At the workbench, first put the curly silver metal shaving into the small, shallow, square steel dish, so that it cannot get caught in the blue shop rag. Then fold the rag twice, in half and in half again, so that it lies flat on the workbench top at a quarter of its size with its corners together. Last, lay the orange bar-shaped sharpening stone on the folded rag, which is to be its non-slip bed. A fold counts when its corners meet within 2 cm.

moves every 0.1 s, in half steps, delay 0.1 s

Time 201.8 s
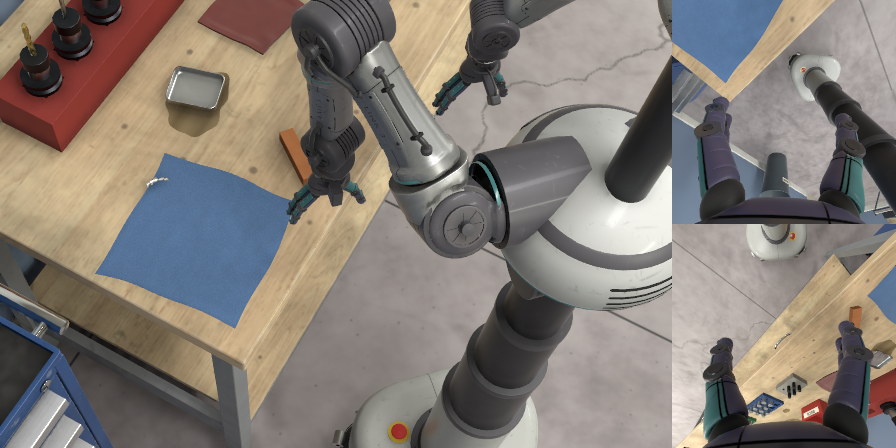C561 R564788462500600500404500473083t500450596i508549597m492549597e605707458 L512799424500600500596500527083t500550596i508451597m492451597e512700423

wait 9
L497498503
L481496520t500496500i500504500m500504500
L460494539t500493500i500507500m500507500
L440490555500496500500t500490497i500510497m500510497
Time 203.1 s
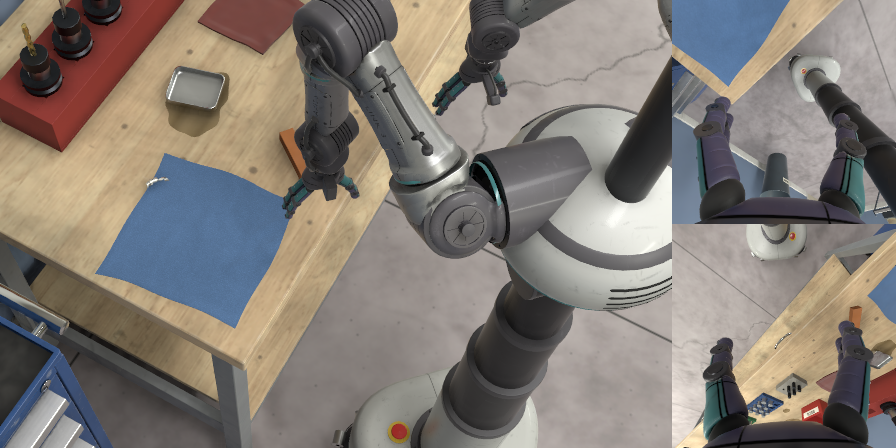C561 R564788462500600500404500473083t500450596i508549597m492549597e605707458 L508798428500600500596500527080t500546596i508455597m492455597e513700423

L426486562499490502500t500489493i500510493m500510493
L427484560500472506500t500491492i500511491m500511491
L431482556500454511500t500492491i500510491m500510491
L433480550499446513500t500491493i500510493m500510493
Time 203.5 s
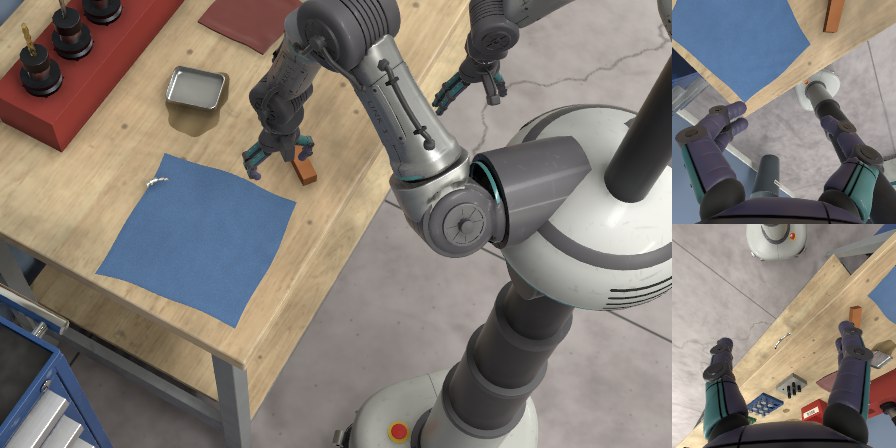C561 R564788462500600500404500472083t500450596i508549597m492549597e605707458 L492795441496600499588504547053t500533588i508469589m492469589e515703428

L432478547501444513500t500490496i500510496m500510496
L430476547503444512500t500491498i500509498m500509498
L429474544503444512500t500492500i500503500m500503500
L428472541505444513500i500504500m500504500
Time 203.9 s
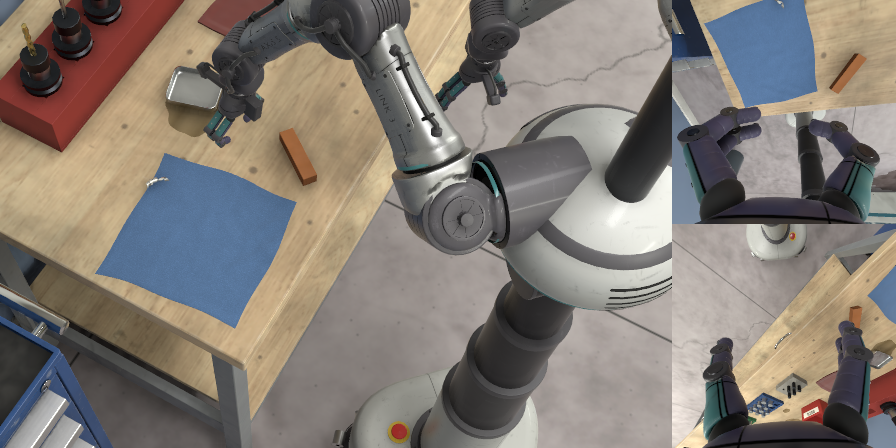C561 R564788462500600500404500472083t500450596i508549597m492549597e605707458 L476790452488599496560510580032t500522584i508479585m492479585e518709435

L429470540507444514500t500497499i500502499m500502499
L428468537507444514500t500503500i500501500m500501500
L429468535507446514500t500501500i500501500m500501500
L432468532507450514500t500498499i500503499m500503499
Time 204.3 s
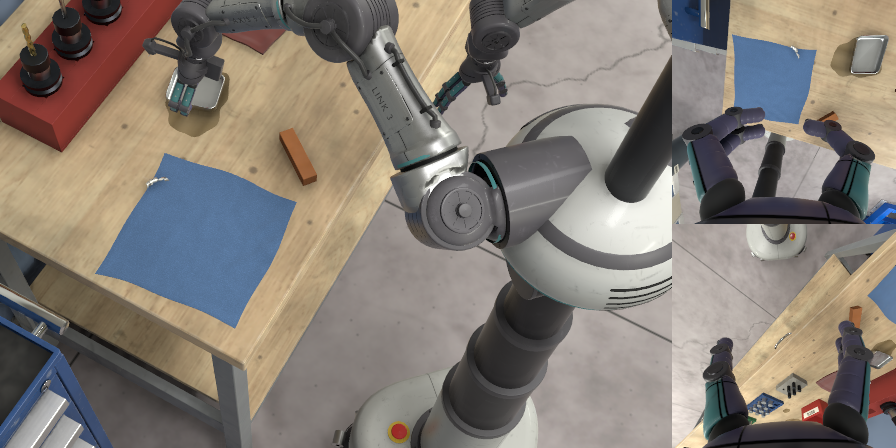C561 R564788462500600500404500472083t500450596i508549597m492549597e605707458 L460783460480598494520510597030t500522584i508481584m492481584e514719438

L438470528510456513500t500491496i500508497m500508497
L452478521507472509500t500499500i500501500m500501500
L465484516503488503500t500501501i500498501m500498501
L476486510501494503500i500496502m500496502
